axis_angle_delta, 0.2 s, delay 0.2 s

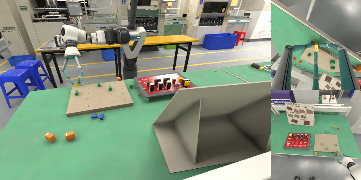R 597 -489 19, 54 -2 -84, 0 100 -2, 31, tips 0 -21 200, 19 11 199, -20 11 199. Base. Camera 1366 -376 398, -81 26 -53, 30 95 0

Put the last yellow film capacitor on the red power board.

position: 0.0 0.3 -0.1; rotation: 0.15 0.96 0.22 2.4; gripper: 3.0; thumb: 0.0 0.0 0.0; index: -0.1 0.0 0.0; middle: 0.1 0.0 0.0
base: 0.0 0.0 0.0
